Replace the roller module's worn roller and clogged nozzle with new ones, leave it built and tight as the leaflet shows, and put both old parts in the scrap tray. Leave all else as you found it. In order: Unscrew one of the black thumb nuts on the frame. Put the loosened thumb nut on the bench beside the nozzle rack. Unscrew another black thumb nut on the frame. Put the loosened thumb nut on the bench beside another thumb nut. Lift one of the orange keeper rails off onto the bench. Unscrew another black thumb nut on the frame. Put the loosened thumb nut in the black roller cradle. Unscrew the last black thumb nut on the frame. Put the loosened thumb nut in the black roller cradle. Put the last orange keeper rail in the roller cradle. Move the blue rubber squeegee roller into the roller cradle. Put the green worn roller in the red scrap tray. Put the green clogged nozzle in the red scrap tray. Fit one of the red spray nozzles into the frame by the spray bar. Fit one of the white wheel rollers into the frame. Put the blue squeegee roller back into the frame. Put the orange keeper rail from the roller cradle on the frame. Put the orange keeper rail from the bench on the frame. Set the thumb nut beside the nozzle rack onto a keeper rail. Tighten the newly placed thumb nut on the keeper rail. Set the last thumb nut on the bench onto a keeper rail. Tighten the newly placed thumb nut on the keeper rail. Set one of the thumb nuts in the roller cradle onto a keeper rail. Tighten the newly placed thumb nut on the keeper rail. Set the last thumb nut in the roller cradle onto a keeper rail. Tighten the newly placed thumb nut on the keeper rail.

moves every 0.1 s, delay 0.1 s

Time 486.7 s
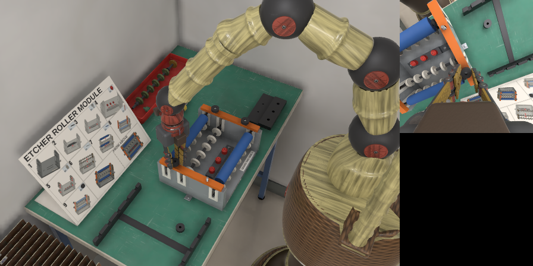C550 R482773453500600500415500447027e548623436

R502500500500551500500
R503500500500552500500
R503499500500552500500
R503499500500551500500
R503499499500551500500
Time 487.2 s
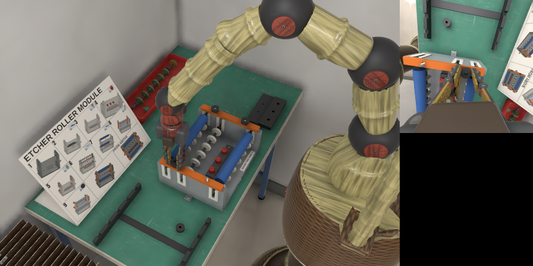C550 R482773453500600500408500539027e548623436

R503499499500551500500
R503499499500551501500
R503499499500551501500
R502499499500552500500
R502499499500552500500
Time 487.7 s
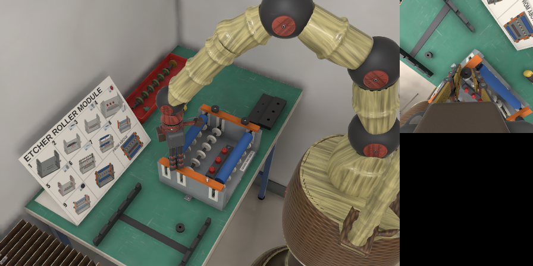C550 R482773453499600500479499598027e548623436

R502499499500551500500
R502499499500551500500
R502499499500551500500
R501499498500551500500
R501499498500551501500
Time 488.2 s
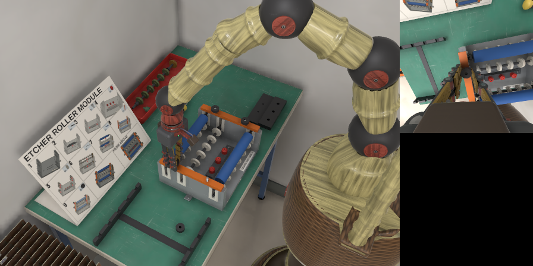C550 R482773453500600501569499573027e548623436

R501499499500551501500
R501499499499551500500
R501499499499551500500
R501499499500551501500
R500499499500551501500
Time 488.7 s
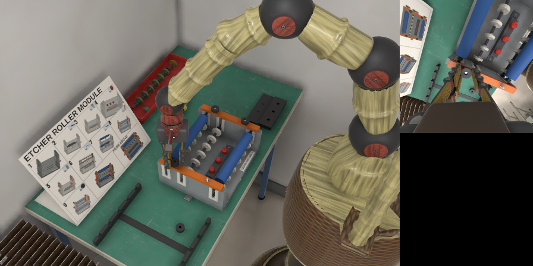C550 R482773452501600501599500486027e548623436

R500499499499551501500
R500499500500551501500
R501499500500551501500
R501499500500551501500
R501499500500548501500
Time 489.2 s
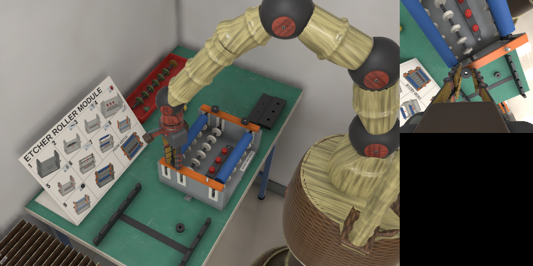C550 R482773452501600501554500416027e548623436

R501499500500530501500
R501499500500511500500
hold
hold
R501496500
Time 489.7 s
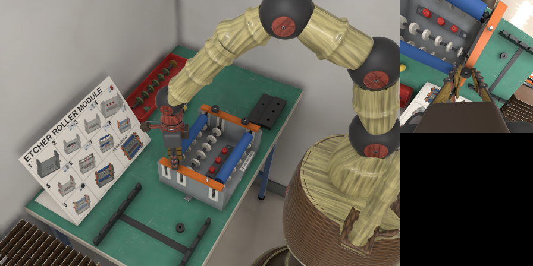C550 R482773452501600500500500400026e548623437

R501493500
hold
hold
R501494500500500501515
R501496500
